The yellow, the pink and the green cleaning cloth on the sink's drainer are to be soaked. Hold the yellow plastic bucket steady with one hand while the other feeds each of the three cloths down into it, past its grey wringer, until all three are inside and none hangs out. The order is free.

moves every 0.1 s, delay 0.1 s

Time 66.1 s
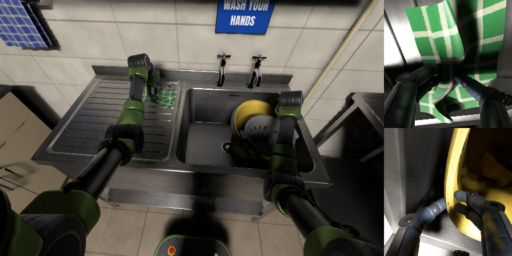C552 R614662406505591540410522462008t500492645i512518646m488517646e571639298 L449653432500600499535501594011t500516646i512490647m488486646e443615331

Lt500494500i500505500m500505500
Lt500494500i500506500m500506500
Lt500498499
Li500507499m500507499
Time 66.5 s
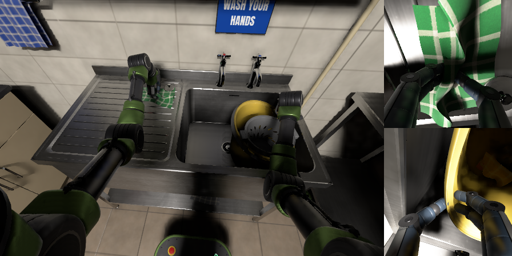C552 R614662406505591540410522462008t500492645i512518646m488517646e571639298 L449653432500600499535501594006t500514647i512492648m488488648e443615332

Lt500495498i500503498m500504498
Lt500490497i500505498m500506498
Lt500484494i500509496m500509496
Lt500480492i500513494m500513495
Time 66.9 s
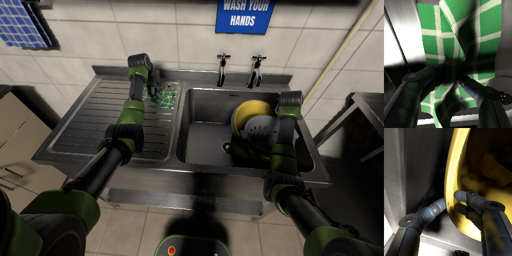C552 R614662406505591540410522462008t500492645i512518646m488517646e571639298 L449653432499600499535502594002t500512646i512494647m488491647e443615332

Lt500482492m500513494
L499505498
Lm500511495
L499505498499500500500
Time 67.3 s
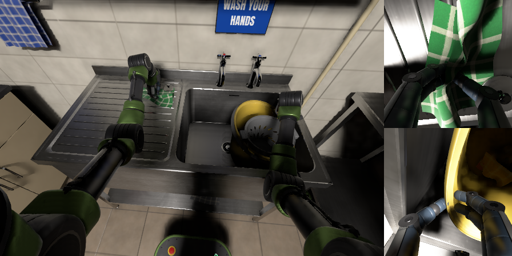C552 R614662406505591540410522462008t500492645i512518646m488517646e571639298 L449653432499600499535502594001t500511645i512494647m488492646e443615332

hold
hold
hold
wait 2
L500498500502500499500t500481491i500515493m500513494
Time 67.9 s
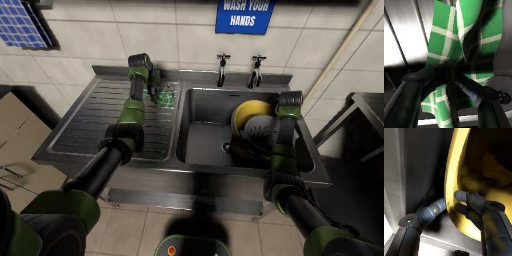C552 R614662406505591540410522462008t500492645i512518646m488517646e571639298 L449653432499600498535502594001t500511645i512494647m488492646e443615332

L501495501505500499500t500476486i500519490m500517491
L505486505510500498500t500476486i500520490m500518491
L509477509514500498500t500476486
L513471514516500498500
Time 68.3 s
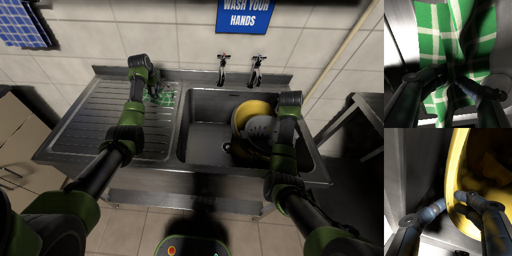C552 R614661406505591540410522462008t500492645i512518646m488517646e571639297 L450651433500600505535495593000t500510645i512494647m488493646e443618329

L516469517517500498500
L516470518516500498500
L515472517514500499500
L512473513511500499500
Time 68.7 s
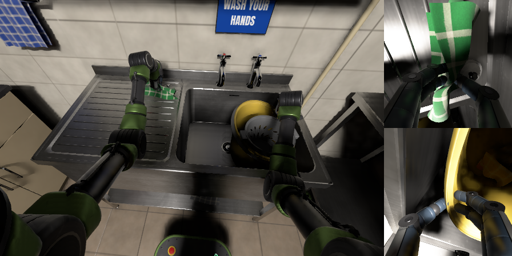C552 R614662406505591540410522462008t500492645i512518646m488517646e571639297 L456640440503597525535475590000t500510645i512494647m488493646e445619328

L509473509508500499500
L505473505506499499500
L502474502
L500478500503500500500
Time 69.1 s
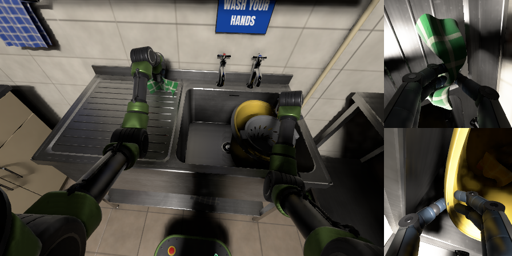C552 R614662406505591540410522462008t500492645i512518646m488517646e571639297 L458632443503594533534468588000t500510645i512494647m488493646e447618329

L500483499
L500490499
L500494499
hold
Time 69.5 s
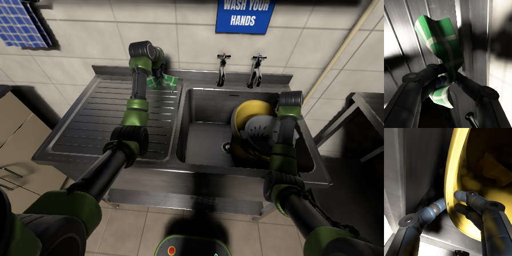C552 R614662406505591540410522462008t500492645i512518646m488517646e571639297 L459627444503594534534467588000t500510645i512494647m488493646e447617330

hold
hold
hold
hold
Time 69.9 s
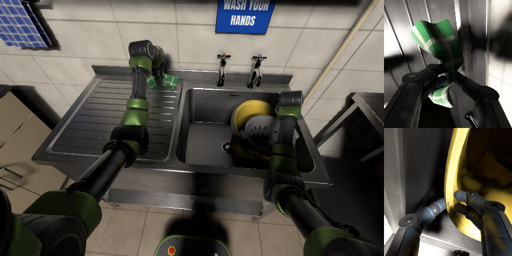C552 R614662406505591540410522462008t500492645i512518646m488517646e571639297 L459627444503594534534467588000t500510645i512494647m488493646e447617330

hold
hold
hold
hold
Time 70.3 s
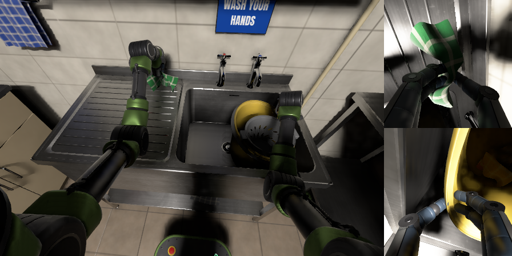C552 R614662406505591540410522462008t500492645i512518646m488517646e571639297 L459627444503594534534467588000t500510645i512494647m488493646e447617330

hold
hold
hold
hold
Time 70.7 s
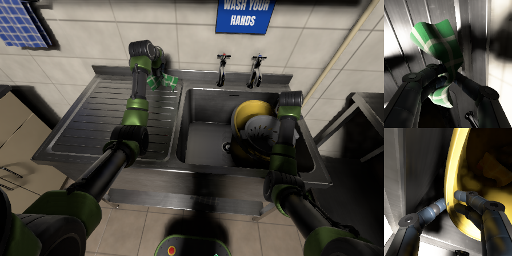C552 R614662406505591540410522462008t500492645i512518646m488517646e571639297 L459627444503594534534467588000t500510645i512494647m488493646e447617330

hold
hold
L498498495
L495498492
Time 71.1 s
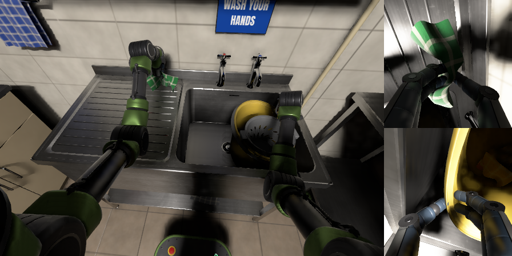C552 R614662406505591540410522462008t500492645i512518646m488517646e571639297 L459627443503594534535467588000t500510645i512494647m488493646e447617330

L492497486
L490497482
L488496480
L487497479
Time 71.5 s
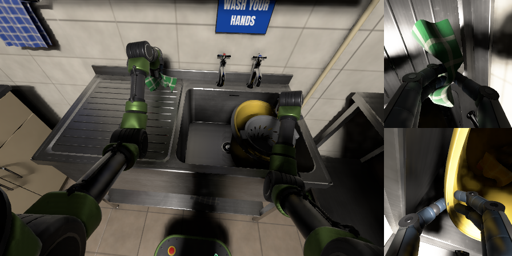C552 R614662406505591540410522462008t500492645i512518646m488517646e571639297 L456627439503594534534467588000t500510645i512494647m488493646e445621327

L487496479
L488497479
L490497482
L492498486
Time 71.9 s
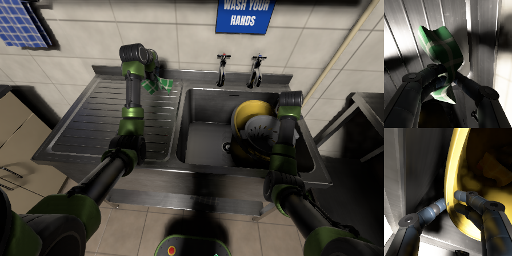C552 R614662406505591540410522462008t500492645i512518646m488517646e571639297 L452626432503594534534467588000t500510645i512494647m488493646e443625324

L495498491
L497498495
hold
hold
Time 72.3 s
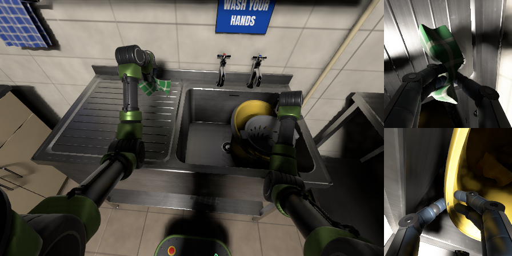C552 R614662406505591540410522462008t500492645i512518646m488517646e571639297 L450625430503594534534467588000t500510645i512494647m488493646e443626323

hold
hold
hold
hold
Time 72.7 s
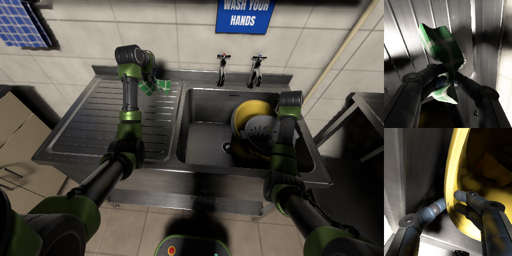C552 R614662406505591540410522462008t500492645i512518646m488517646e571639297 L450625430503594534534467588000t500510645i512494647m488493646e443626323

hold
hold
hold
hold
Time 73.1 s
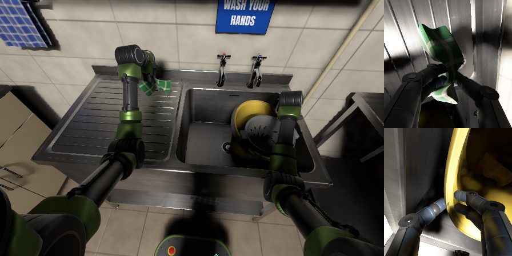C552 R614662406505591540410522462008t500492645i512518646m488517646e571639297 L450625430503594534534467588000t500510645i512494647m488493646e443626323

hold
hold
hold
L505499497500501500500
L511498496500502500500
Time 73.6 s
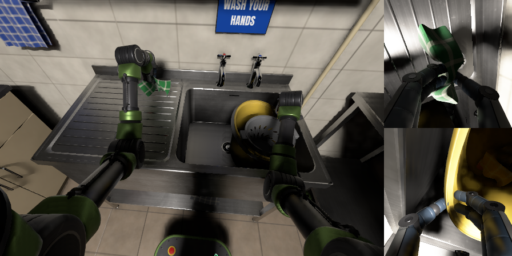C552 R614662406505591540410522462008t500492645i512518646m488517646e571639297 L451625430503594534535467588000t500510645i512494647m488493646e443626323

L520497493499503500500
L527496491499505500500
L531495489499506499500
L533494489499506499500
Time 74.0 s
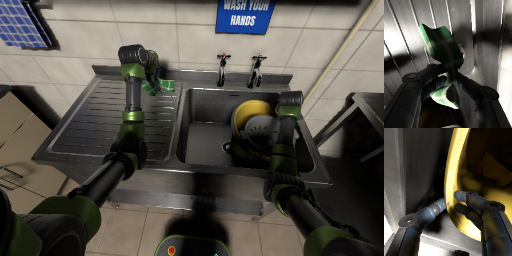C552 R614662406505591540410522462008t500492645i512518646m488517646e571639297 L459625428505594533539468586000t500510645i512494647m488493646e446627323

L531492490499506499500
L531490491499507499500
L530489492499507499500
L530488492499507499500
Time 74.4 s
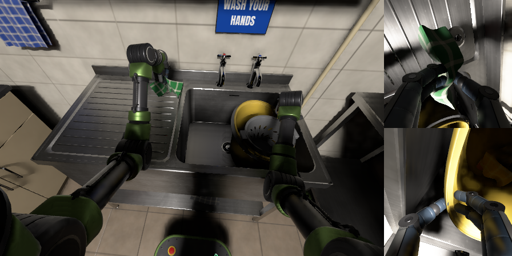C552 R614662406505591540410522462008t500492645i512518646m488517646e571639297 L469622425508595532545468583000t500510645i512494647m488493646e450626323

L525489492499506499500
L518490493500505499500
L510494495500503499500
hold
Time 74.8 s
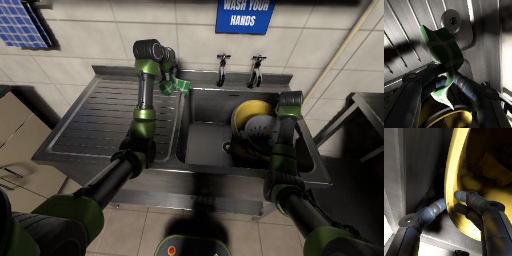C552 R614662406505591540410522462008t500492645i512518646m488517646e571639297 L477619423511595530550468581000t500510645i512494647m488493646e453625324

hold
hold
hold
hold
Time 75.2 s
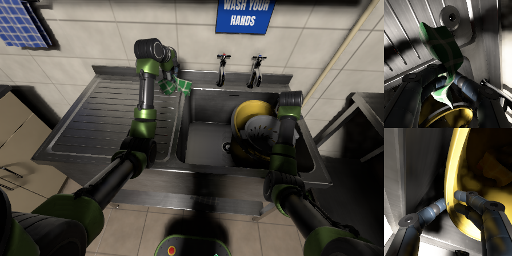C552 R614662406505591540410522462008t500492645i512518646m488517646e571639297 L477619423511595530550468581000t500510645i512494647m488493646e453625324

hold
hold
hold
hold
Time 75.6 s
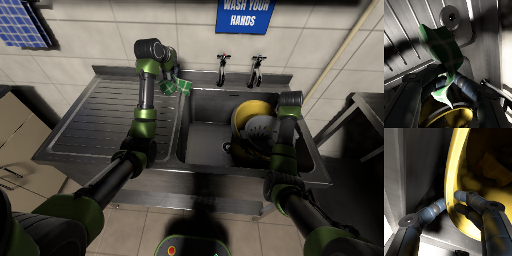C552 R614662406505591540410522462008t500492645i512518646m488517646e571639297 L477619423511595530550468581000t500510645i512494647m488493646e453625324

hold
hold
hold
hold
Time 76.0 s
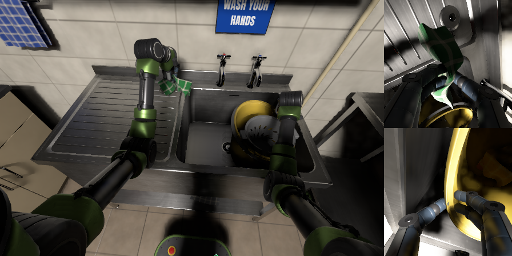C552 R614662406505591540410522462008t500492645i512518646m488517646e571639297 L477619423511595530550468581000t500510645i512494647m488493646e453625324

hold
L508498496500502499500
L518498493500504498500
L534497488499507497500
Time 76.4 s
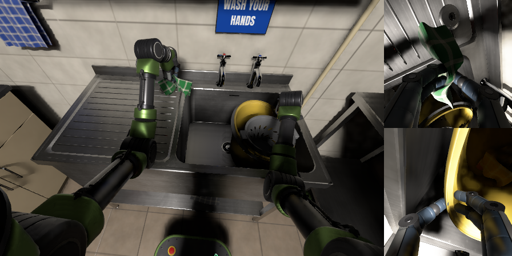C552 R614662406505591540410522462008t500492645i512518646m488517646e571639297 L480619422513595530552468579000t500510645i512494647m488493646e453625324

L548496484499509496500
L559495481499511495500
L565495480500512494500
L566496480500512494500
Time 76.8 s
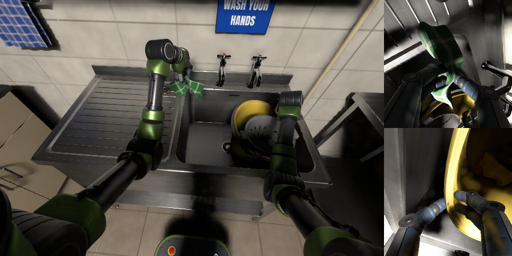C552 R614662406505591540410522462008t500492645i512518646m488517646e571639297 L500617416522594527559466573000t500510645i512494647m488493646e460625323

L566497479500512494500
L567497480500512494500
L567497481501512493500
L568498485501510494500
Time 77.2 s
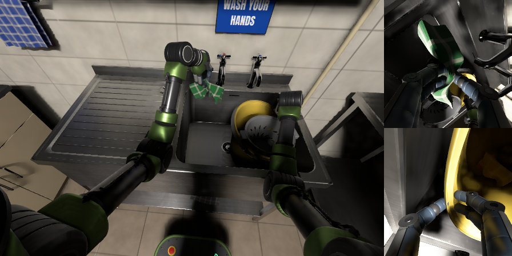C552 R614662406505591540410522462008t500492645i512518646m488517646e571639298 L523617409532592523566461564000t500510645i512494647m488493646e468624321

L569499489501508495500
L570500494
L571501497501504497500
L572502500501503498500
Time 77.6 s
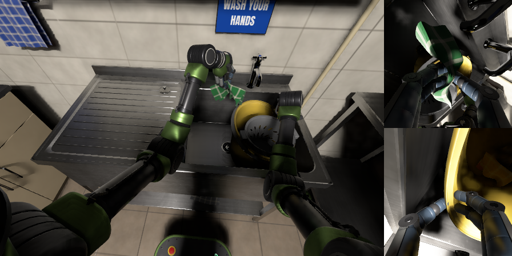C552 R614662406505591540410522462008t500492645i512518646m488517646e571639298 L547617408536591521569459560000t500510645i512494647m488493646e478620320

L571502501501503498500
L569503501501502498500
L564507501501502498500
L557515501
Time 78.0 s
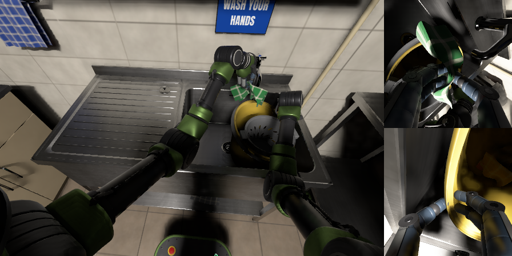C551 R618659403505591540410522461008t500492645i512518646m488517646e575637294 L571616405538590521569458558000t500510645i512494647m488493646e494607316

L549524501
L534536500
L520545500
L507554499
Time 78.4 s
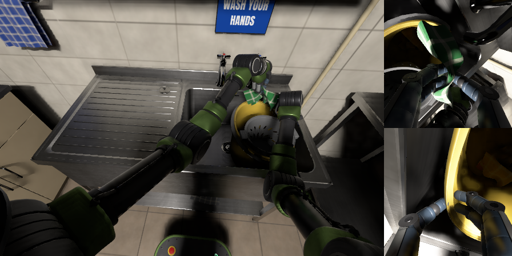C551 R618659403505591540410522461008t500492645i512518646m488517646e575637294 L585627405538590521569457558000t500510645i512494647m488493646e500600315

L500558498
L495559497
L492557495
L491553494
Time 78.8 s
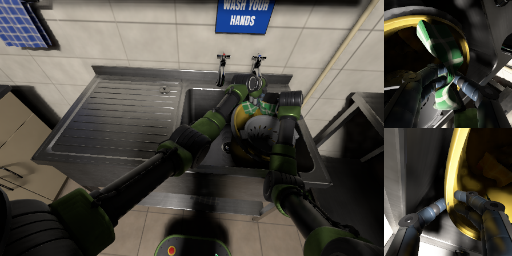C551 R618659403505591540410522461008t500492645i512518646m488517646e575637294 L585646405539590521569457558000t500510645i512494647m488493646e499605314

L490551492
L490548492
L490545491
L491536493
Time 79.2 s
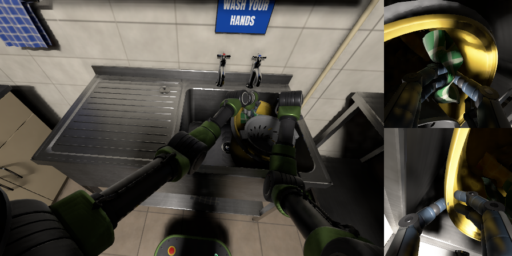C551 R618659403505591540410522461008t500492645i512518646m488517646e575637294 L582663403539590521569457558000t500510645i512494647m488493646e497610312

L493526495
L495514497
hold
hold
